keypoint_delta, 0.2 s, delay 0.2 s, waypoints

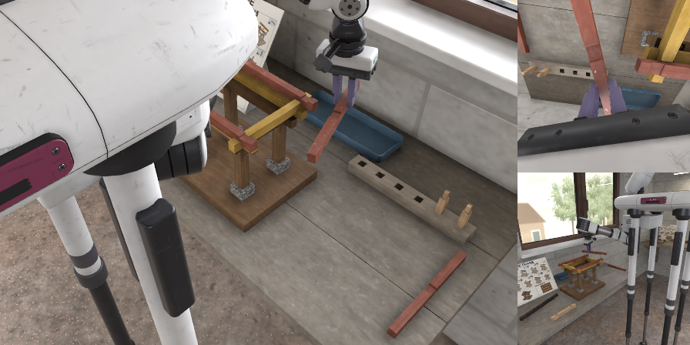R 174 653 850, 7 100 -2, -90 7 44, 17. Base. Camera 925, -1 72 70, 100 1 0

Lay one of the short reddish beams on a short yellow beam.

R436470499470502505506498499 B500500500
